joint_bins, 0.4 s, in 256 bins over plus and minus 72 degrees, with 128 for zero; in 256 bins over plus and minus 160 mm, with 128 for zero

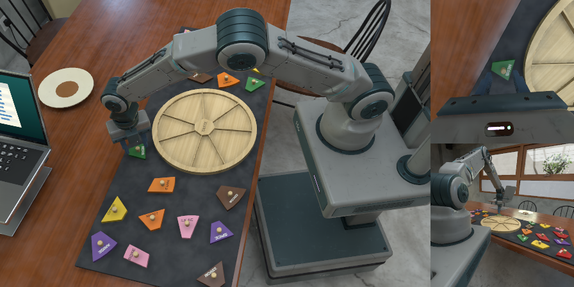R joints -4 52 -17 80 17 50 56, 663 -68 784, 0 0 -100, -96 -28 0, 46. Torso joints 449. Base. Camera 499 556 1661, -7 -56 -82, -99 13 -1

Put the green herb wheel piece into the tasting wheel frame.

129 128 128 128 128 128 127 107 128 128 128 128
